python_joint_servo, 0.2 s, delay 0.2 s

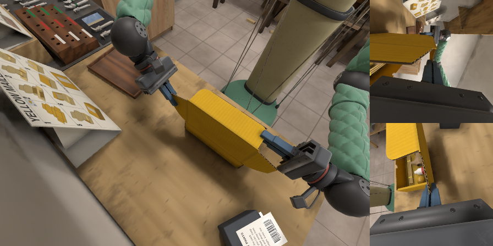R joints 56 29 -71 81 97 -67 -59, 812 6 163, -17 62 -76, 98 17 -9, 2. L joints 12 10 13 92 99 -94 12, 731 259 221, 16 -99 1, -6 0 100, 2. Torso joints 890. Base. Camera 1007 244 612, -33 -32 -89, -76 65 5
right.servo_j([0.975, 0.505, -1.232, 1.422, 1.688, -1.165, -1.021])
right.gripper.move(0.002)
left.servo_j([0.201, 0.180, 0.232, 1.607, 1.726, -1.633, 0.202])
left.gripper.move(0.002)
torso.move(0.890)
base.move(0.000, 0.000, 0.000)

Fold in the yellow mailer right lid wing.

right.servo_j([0.976, 0.505, -1.232, 1.421, 1.691, -1.168, -1.022])
right.gripper.move(0.000)
left.servo_j([0.203, 0.174, 0.236, 1.582, 1.709, -1.643, -0.130])
left.gripper.move(0.000)
